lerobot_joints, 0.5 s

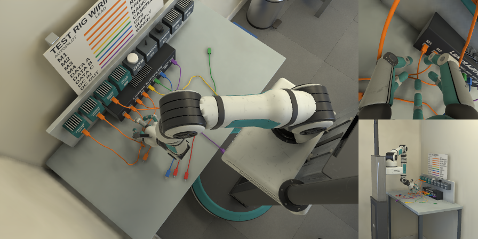R joints -45 69 116 44 -55 112, 504 245 916, 79 -2 -62, -21 -95 -24, 51, tips 0 -33 146, 32 -10 147, 19 27 146, -21 27 147, -32 -10 146. Torso joints 918. Base. Camera 192 420 2126, 16 -24 -96, -79 -61 2
{"j1.pos": -45.2, "j2.pos": 68.6, "j3.pos": 116.2, "j4.pos": 43.9, "j5.pos": -55.4, "j6.pos": 112.4, "grip.pos": 32, "thumb_x.pos": 0.0, "thumb_y.pos": -33.5, "thumb_z.pos": 146.4, "index_x.pos": 32.0, "index_y.pos": -10.4, "index_z.pos": 146.5, "middle_x.pos": 19.3, "middle_y.pos": 26.7, "middle_z.pos": 146.3, "ring_x.pos": -20.7, "ring_y.pos": 27.4, "ring_z.pos": 146.8, "little_x.pos": -31.8, "little_y.pos": -9.8, "little_z.pos": 146.3, "t1.pos": 918.1, "forward.pos": 0.0, "left.pos": 0.0, "turn_left.pos": 0.0}

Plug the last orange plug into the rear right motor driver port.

{"j1.pos": -51.2, "j2.pos": 62.3, "j3.pos": 132.2, "j4.pos": 33.8, "j5.pos": -62.3, "j6.pos": 116.1, "grip.pos": 33, "thumb_x.pos": 0.0, "thumb_y.pos": -34.0, "thumb_z.pos": 146.4, "index_x.pos": 32.4, "index_y.pos": -10.6, "index_z.pos": 146.4, "middle_x.pos": 19.8, "middle_y.pos": 27.6, "middle_z.pos": 146.3, "ring_x.pos": -19.8, "ring_y.pos": 27.3, "ring_z.pos": 146.8, "little_x.pos": -32.5, "little_y.pos": -10.2, "little_z.pos": 146.3, "t1.pos": 918.0, "forward.pos": -0.1, "left.pos": 0.0, "turn_left.pos": 0.0}
